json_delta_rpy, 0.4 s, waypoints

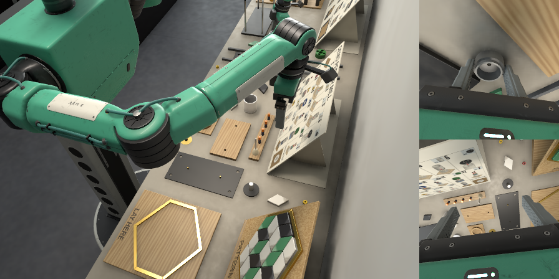R 657 44 330, 0 0 -100, 0 -100 0, 110. L 416 808 24, -18 -11 -98, 52 -85 0, 51. Base. Camera 780 -588 975, -32 56 -77, 91 40 -10

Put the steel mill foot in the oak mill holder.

{"right": {"position": {"x": 0.0, "y": -0.1, "z": 0.0}, "rotation": {"roll": 0.1, "pitch": -0.1, "yaw": 0.0}}, "left": {"position": {"x": 4.1, "y": -15.9, "z": 39.4}, "rotation": {"roll": -0.1, "pitch": 0.0, "yaw": 0.0}, "grip": 0.37}}
